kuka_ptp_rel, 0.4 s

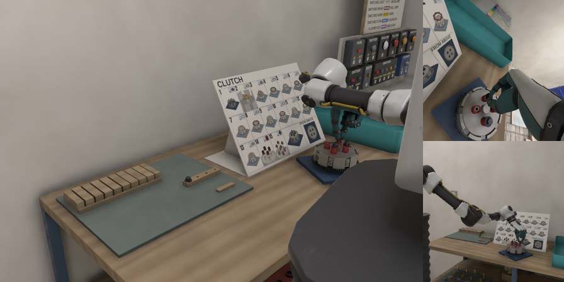R joints 15 47 66 7 -89 92, 349 -688 106, 0 0 -100, -31 -95 0, 1, tips 15 35 124, 16 57 125, 7 45 63, -10 43 56, -22 42 50. Torso joints 439. Base. Camera 19 395 512, 56 -74 -37, -80 -60 -1

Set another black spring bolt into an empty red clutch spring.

PTP_REL {A1 0.27, A2 -0.49, A3 -0.89, A4 -0.52, A5 0.69, A6 -0.07}
GRIP(0.0)
